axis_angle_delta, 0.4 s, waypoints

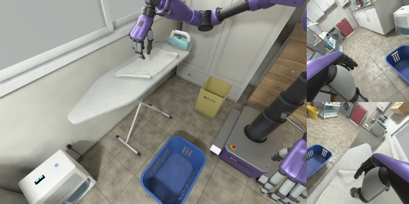R 476 -983 1026, -11 0 -99, 99 -4 -11, 21, tips 26 49 218, 36 115 220, 4 77 130, -18 70 115, -37 68 104. L 662 -5 792, 0 0 -100, -100 0 0, 168, tips 26 18 216, 37 -182 218, 7 -183 219, -22 -184 213, -49 -181 180. Camera 1195 -331 1591, -51 -42 -75, -62 78 -1

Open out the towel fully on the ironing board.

right position: 7.0 7.0 -8.6; rotation: 0.02 -0.46 0.89 12.7; gripper: 2.1; thumb: 0.0 -0.1 0.0; index: -0.1 0.1 0.0; middle: -0.1 0.0 0.0; ring: 0.0 0.0 0.0; little: 0.0 0.0 0.0
left position: 0.0 0.0 0.0; rotation: 0.17 0.97 -0.20 0.1; index: 0.0 0.0 0.0; middle: 0.0 0.0 0.0
